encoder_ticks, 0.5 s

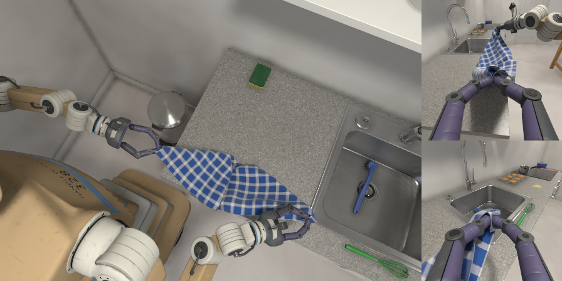R joints -37 26 18 130 43 -45 109, 279 -633 1127, 60 -75 -30, -78 -63 0, 0, tips 0 -9 147, 0 7 148. L joints 41 17 -74 111 -22 -19 139, 279 -153 1142, 11 -96 -26, -99 -11 1, 0, tips 0 9 145, 0 -7 144. Torso joints 680. Camera 142 -389 1956, 27 12 -96, 43 -90 1
1626,2342,2256,3526,2541,1536,3284,0,0,-9,147,0,7,148,2511,2236,1207,3311,1794,1835,3628,0,0,9,145,0,-7,144,680

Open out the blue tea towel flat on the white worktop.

1825,2248,2235,3606,2730,1563,2913,0,0,18,131,0,-31,122,2565,2253,1258,3344,1776,1925,3692,0,0,-3,139,0,10,137,680
